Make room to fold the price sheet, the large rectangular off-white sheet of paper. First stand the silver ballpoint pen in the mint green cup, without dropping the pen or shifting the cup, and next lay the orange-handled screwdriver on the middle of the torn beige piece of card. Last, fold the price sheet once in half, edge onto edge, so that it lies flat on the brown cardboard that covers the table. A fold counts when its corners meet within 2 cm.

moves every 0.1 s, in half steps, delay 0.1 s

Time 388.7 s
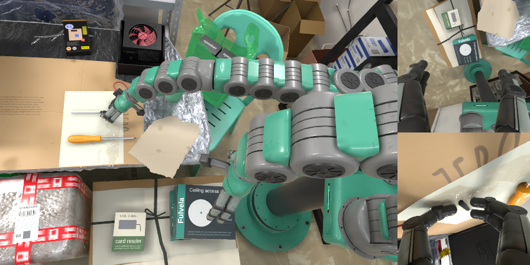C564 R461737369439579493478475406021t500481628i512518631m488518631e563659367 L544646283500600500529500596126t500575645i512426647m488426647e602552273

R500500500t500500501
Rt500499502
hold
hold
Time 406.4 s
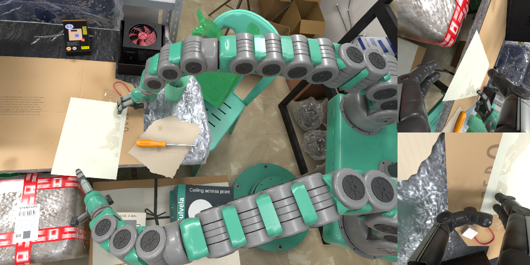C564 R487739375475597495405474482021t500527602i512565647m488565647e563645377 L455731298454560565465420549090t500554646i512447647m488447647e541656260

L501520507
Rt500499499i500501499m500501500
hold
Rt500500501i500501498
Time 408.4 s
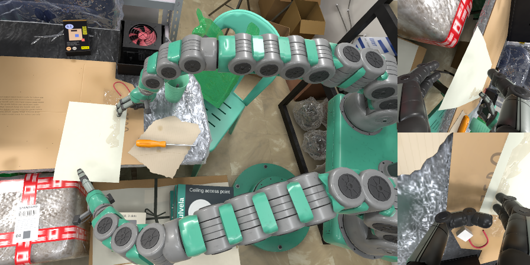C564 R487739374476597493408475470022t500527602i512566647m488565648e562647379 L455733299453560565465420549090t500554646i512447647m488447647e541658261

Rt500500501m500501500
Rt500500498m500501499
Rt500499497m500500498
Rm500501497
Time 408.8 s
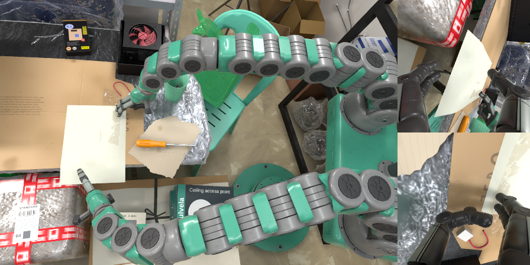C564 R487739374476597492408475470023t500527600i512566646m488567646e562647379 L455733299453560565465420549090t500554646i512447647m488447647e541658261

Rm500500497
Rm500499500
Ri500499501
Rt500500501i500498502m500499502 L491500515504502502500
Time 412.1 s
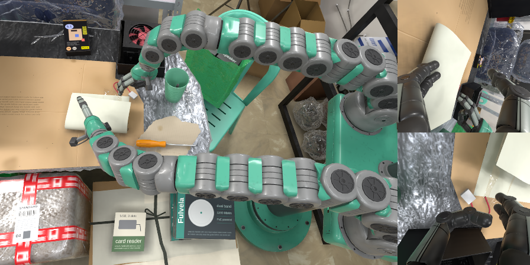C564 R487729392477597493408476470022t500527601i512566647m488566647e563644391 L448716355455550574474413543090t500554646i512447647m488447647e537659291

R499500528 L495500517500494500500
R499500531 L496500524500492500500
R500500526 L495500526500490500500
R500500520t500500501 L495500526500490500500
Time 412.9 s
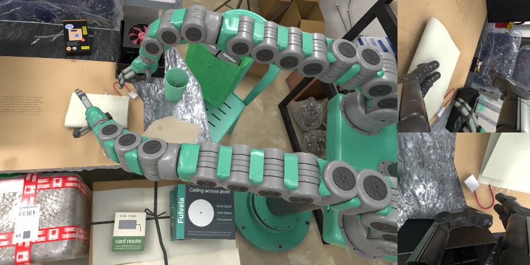C564 R487729399477597493408476470022t500527601i512566647m488566647e563646396 L446716362449550570470413540090t500554646i512447647m488447647e539658298

Rt500501501
R498500497t500500498 L500500503
R493500491500498500500t500499497 L499500508498502501500
R490504475 L500502513
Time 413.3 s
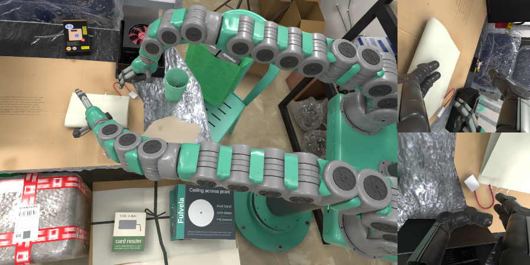C564 R486729399478597492408476470022t500527601i512566647m488566647e563648395 L446716363449550570471413540090t500554646i512447647m488447647e539658299

R493512449 L501508514500502500500
R498522436 L503516513
R501536449 L501526507500502500500
R502542470500498500500t500500501 L500530503
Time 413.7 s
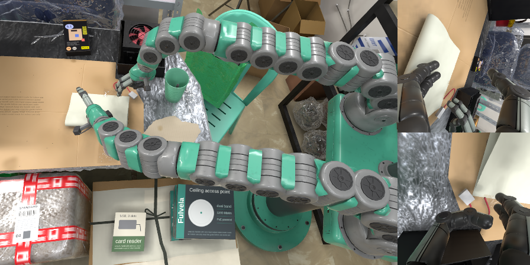C564 R485734388477597492408476469023t500526600i512566647m488566647e562649388 L446719365450550570471414541090t500554646i512447647m488447647e539662300

R501534489 L500528500
R500522497t500500502 L503516500
Rt500501502 L506494498
Rt500501502 L515476493500498500500e511448507
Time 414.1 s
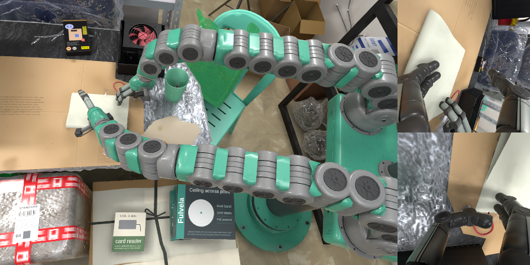C564 R485739387477597492408475468023t500527601i512566646m488567646e562652388 L447723365450550571471414541090t500554646i512447647m488447647e539665300

R500504500 L533468490500496500500e524422514
Rt500499498 L550474486500494500500
Rt500499497 L558480483499492498500
L563494484498490497500
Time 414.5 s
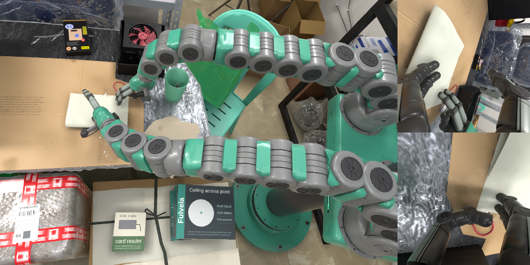C564 R485739387476597492408475469023t500527602i512567646m488567646e562652388 L454717362447549569471413539090t500554646i512447647m488447647e545649301

L566510484498492497500
L565522485499492498500
L546534487
Rt500500501 L519532495
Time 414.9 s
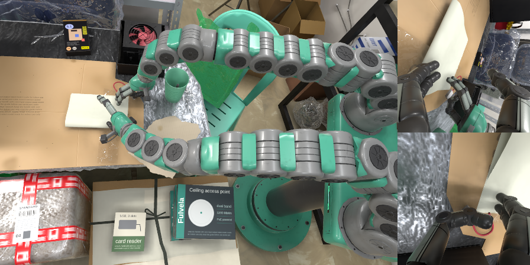C564 R485739387476597492408475469024t500526600i512567646m488567646e562652388 L467720359443549566468413537090t500554646i512447646m488447647e554645301

L503526498
Rt500500502 L502518499
Rt500501502 L502510499
L500502500
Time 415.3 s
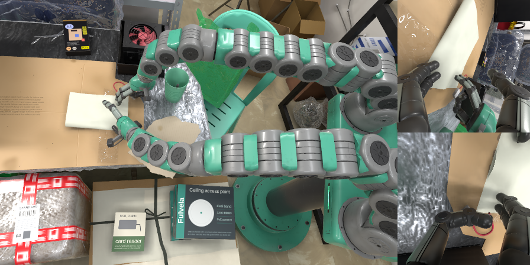C564 R485739387476597492408475469024t500527601i512567646m488568646e562652388 L468724359443550566468413537089t500554646i512448647m488448647e553647301

L496488501
Rt500499498 L489472499500498500500
L468466497500494500500
L442468494500490500500
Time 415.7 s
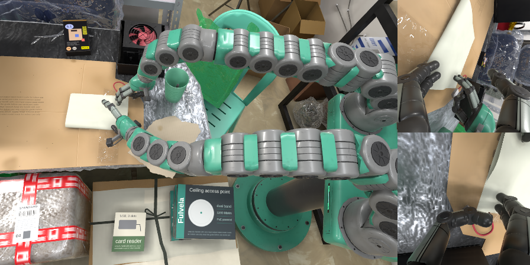C564 R485739387476597492408475469024t500527601i512567646m488568646e562652388 L465720358442550564467413537090t500554646i512447647m488448647e552644301

L427488494500486500500
L424510494500486500500
L448528498500490500500
Rt500501501 L478532497
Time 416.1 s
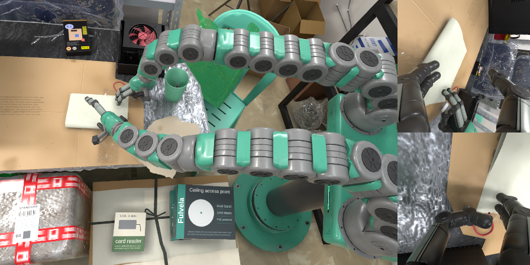C564 R485739387476597492408475469024t500526600i512567646m488568646e562652388 L452720357438551560463414535090t500554646i512447647m488447647e546650303

L496524501
Rt500501502 L500520500
hold
Rt500500502 L499502498
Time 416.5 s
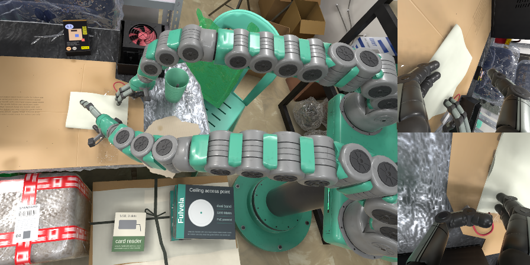C564 R485739387476597492408475469023t500527602i512567646m488568646e562652388 L451724357437550559463414534089t500554646i512448647m488448647e546654304

Rt500500501 L494488499
Rt500499498 L489472499498498501500i500498500m500498500
Rt500499497 L468464497498494501500i500499500m500499500
Rt500499497 L442468497500490500500
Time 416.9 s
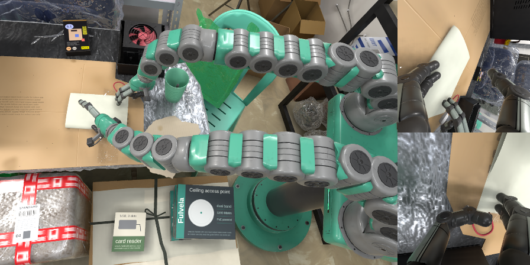C564 R485739387476597492408475469024t500527602i512567646m488568646e562652388 L449720357436550558463414534090t500554646i512447647m488447647e545651304

L435488495500490500500
L442504497501490502500
L449514499501490502500
Rt500500501 L463522501
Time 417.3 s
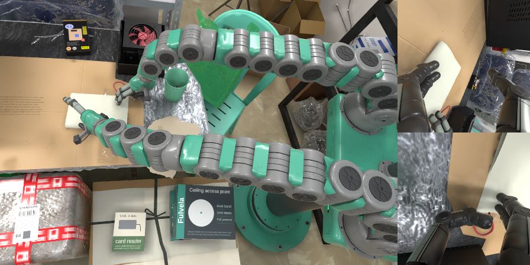C564 R485739387476597492408475469025t500526600i512567646m488568646e562652388 L437719356432551553460414532090t500554646i512447647m488447647e539660303

Rt500501502 L480524500502496503500
Rt500501502 L494526502
Rt500501503 L497518502
hold
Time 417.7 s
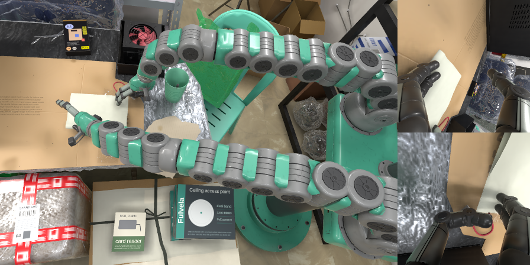C564 R485739387476597492408475469024t500527602i512567646m488568646e562652388 L433724356431550552460414530090t500554646i512447647m488447647e539669303

Rt500500499
R501496502 L500492500
R503486500 L500478500
R500484500 L500476500
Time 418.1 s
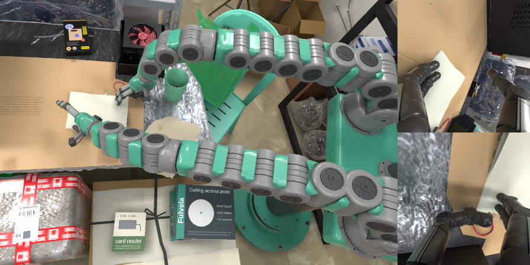C564 R485739387477597492408475469023t500527602i512567646m488567646e562651388 L433723356431550552460413530090t500554646i512447647m488447647e539667303

Rt500500501
R500498500 L500498500
Rt500500502
Rt500500501
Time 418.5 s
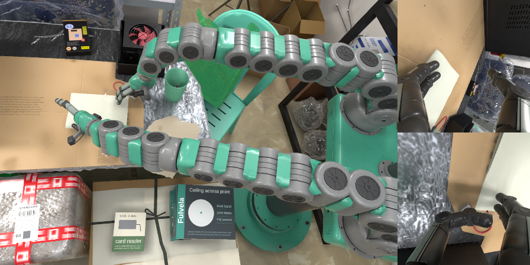C564 R486737387477597492408476468022t500527602i512566646m488566647e562651387 L433721356431550552460413530090t500554646i512447647m488447647e539665303

Rt500499498
R500494503t500499497 L500494500
R499476508 L501474494
R499464511 L501462492
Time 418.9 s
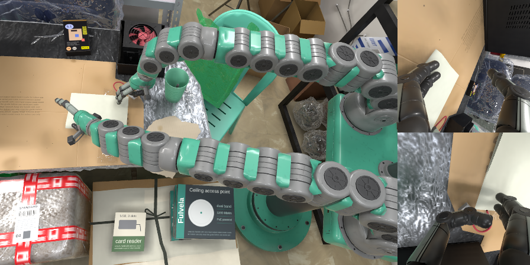C564 R486735387477597492408476468023t500526600i512566646m488566647e562649388 L433719356431550552460413530090t500554646i512447647m488447647e539663303

R498472507 L499472493
hold
R502502499
Rt500500501
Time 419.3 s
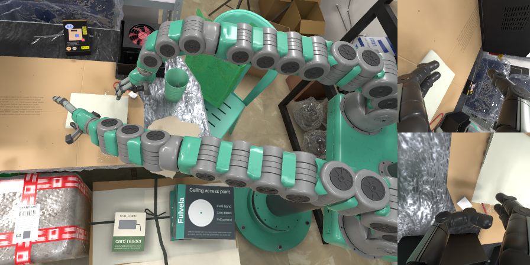C564 R485731388477597492408476468023t500526600i512566646m488566647e562647388 L433715355431550552460413530090t500554646i512447647m488447647e539660303

R502492499t500486517i500479496m500479496 L505492496t500504500i500496500m500496500
R499466493t500457536i500479499m500480499 L518470481t500509500i500490500m500490500e512440496
R500440484t500434541i500487500m500487500 L531446465t500512500i500486500m500486500e521406488
R501424482t500439528i500504502m500503502 L542432457t500516500i500487501m500483500
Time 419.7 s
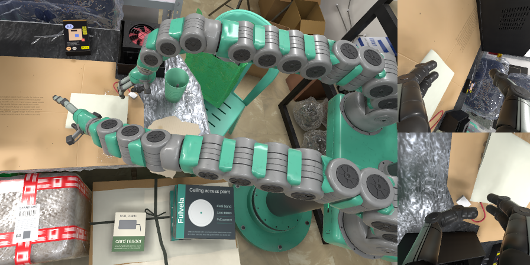C564 R485723386477597492408476468053t500478641i512548646m488548646e563642388 L437708350430549552461413529112t500565646i512435647m488435647e541650302

R501422482t500450510i500512501m500511501 L547432456i500488499
R500428484t500466501i500516500m500516500 L544440463i500493500
R500438484t500474499i500516500m500517500 L538446468t500503500
R501450489t500483500i500515500m500513500 L530456474i500499500
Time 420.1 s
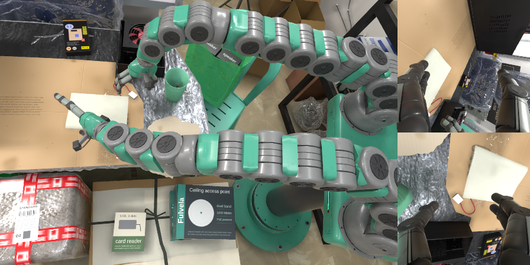C564 R485709383477597492408476468118t500432646i512567647m488567647e564631385 L445696343430549552461413529126t500575646i512426647m488426647e548632296

R501462492i500510500m500510500 L522470480
R499480496t500495500 L512482486
R499494498
hold
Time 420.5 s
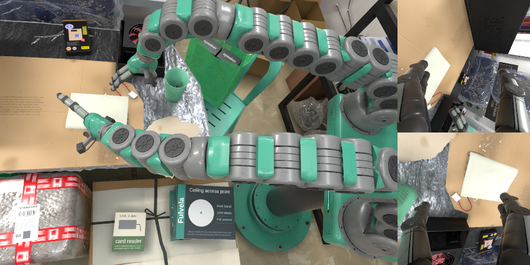C564 R486705382477597492408476469126t500425646i512574646m488574647e564629384 L448692340430550552460413530126t500575646i512426647m488426647e549626292

L500502500
hold
hold
hold
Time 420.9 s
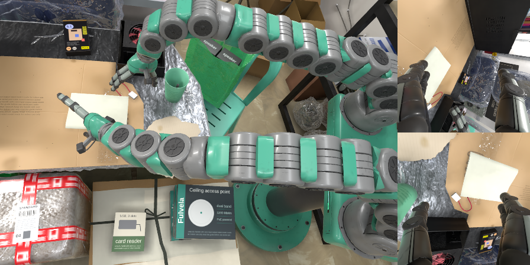C564 R486705382477597492408476468126t500425646i512574647m488574647e564629384 L448693340431550552460413530126t500575646i512426647m488426647e549626292

hold
hold
hold
hold
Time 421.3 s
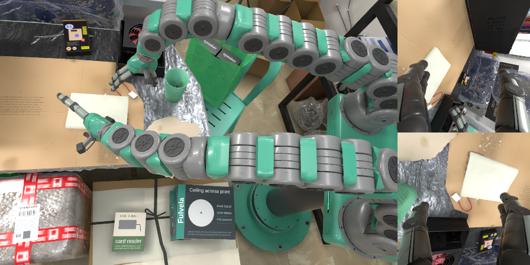C564 R486705382477597492408476468126t500425646i512574647m488574647e564629384 L448693340431550552460413530126t500575646i512426647m488426647e549626292

done
